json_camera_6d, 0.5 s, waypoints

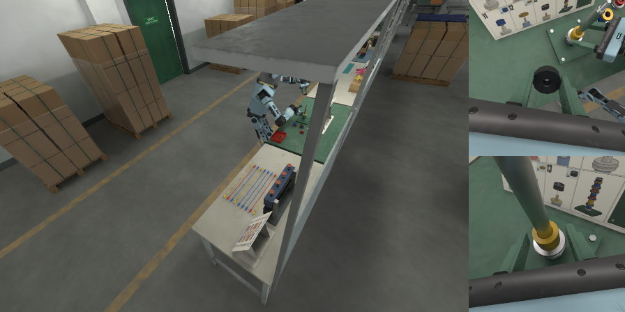R 861 -512 2414, 87 30 39, 9 68 -72, 56. L 879 -774 2431, 23 93 27, -93 29 -21, 38. Base. Camera 2272, -7 -72 -69
{"right": {"position": [0.861, -0.512, 2.414], "rotation": [0.479, -0.666, -0.572, 0.089, 0.685, -0.723], "gripper": 0.056}, "left": {"position": [0.879, -0.774, 2.431], "rotation": [0.274, 0.204, -0.940, -0.933, 0.292, -0.209], "gripper": 0.038}, "base": [0.000, 0.000, 0.000]}

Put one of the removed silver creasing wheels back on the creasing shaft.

{"right": {"position": [0.807, -0.512, 2.400], "rotation": [0.480, -0.661, -0.577, 0.077, 0.687, -0.723], "gripper": 0.065}, "left": {"position": [0.879, -0.775, 2.431], "rotation": [0.274, 0.204, -0.940, -0.933, 0.292, -0.209], "gripper": 0.033}, "base": [0.000, 0.000, 0.000]}
